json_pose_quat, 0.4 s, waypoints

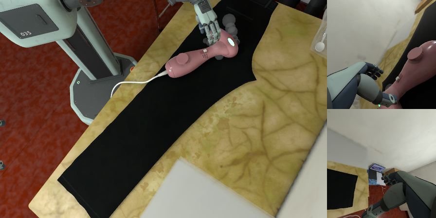R 562 22 381, 0 0 -100, 100 0 0, 81, tips 13 -10 103, 18 89 104, 3 90 105, -11 90 102. L 226 570 116, 32 8 -94, -92 -21 -33, 62, tips 13 -2 105, 18 -76 105, 3 -77 105, -10 -77 102. Camera 741 420 856, -35 -6 -93, 18 98 -13
{"right": {"position": [0.562, 0.022, 0.381], "rotation": [0.000, 0.707, 0.708, -0.002], "gripper": 0.081, "thumb": [0.013, -0.010, 0.103], "index": [0.018, 0.089, 0.104], "middle": [0.003, 0.090, 0.105], "ring": [-0.011, 0.090, 0.102]}, "left": {"position": [0.226, 0.570, 0.116], "rotation": [0.134, -0.771, 0.613, -0.104], "gripper": 0.062, "thumb": [0.013, -0.002, 0.105], "index": [0.018, -0.076, 0.105], "middle": [0.003, -0.077, 0.105], "ring": [-0.010, -0.077, 0.102]}}

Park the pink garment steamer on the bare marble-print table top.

{"right": {"position": [0.562, 0.021, 0.381], "rotation": [0.000, 0.707, 0.707, -0.001]}, "left": {"position": [0.259, 0.578, 0.034], "rotation": [0.132, -0.764, 0.622, -0.106], "thumb": [0.013, -0.001, 0.105], "index": [0.018, -0.077, 0.105]}}
